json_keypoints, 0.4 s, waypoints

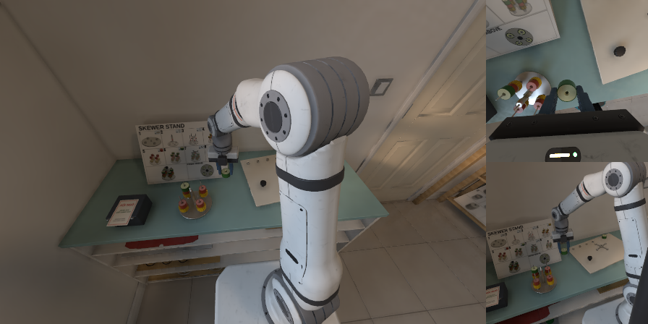R 479 174 172, 0 0 -100, -13 -99 0, 37. Base. Camera 6 143 671, 72 -6 -69, -9 -100 0
{"arm": {"points": [478.6, 174.2, 291.5, 482.8, 201.8, 171.4, 475.3, 145.5, 171.6]}, "base": [0.0, 0.0, 0.000]}

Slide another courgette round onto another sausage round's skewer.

{"arm": {"points": [473.2, 279.2, 295.6, 474.3, 289.3, 175.6, 472.2, 269.4, 175.6]}, "base": [-0.1, 0.1, 0.000]}
